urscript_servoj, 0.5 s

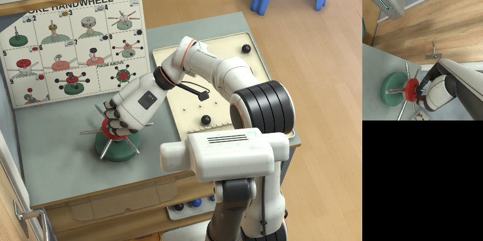R joints -3 8 122 35 82 157, 496 221 1026, 44 47 -77, -72 69 0, 16, tips 20 40 177, 22 89 178, 10 64 89, -14 61 79, -31 59 72. Torso joints 540. Base. Camera -352 344 2333, 51 -19 -84, -30 -95 3
servoj([-0.0464, 0.1446, 2.1255, 0.6057, 1.4250, 2.7454])
rq_move(226)
set_thumb([0.020, 0.040, 0.177])
set_index([0.022, 0.089, 0.178])
set_middle([0.010, 0.064, 0.089])
set_ring([-0.014, 0.061, 0.079])
set_little([-0.031, 0.059, 0.072])
set_torso([0.540])
set_base([0.000, 0.000, 0.0000])

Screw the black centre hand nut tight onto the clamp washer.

servoj([-0.0456, 0.1435, 2.1248, 0.5992, 1.4287, 2.7447])
rq_move(198)
set_thumb([0.021, 0.030, 0.176])
set_index([0.021, 0.101, 0.178])
set_middle([0.009, 0.063, 0.098])
set_ring([-0.014, 0.058, 0.087])
set_little([-0.030, 0.057, 0.078])
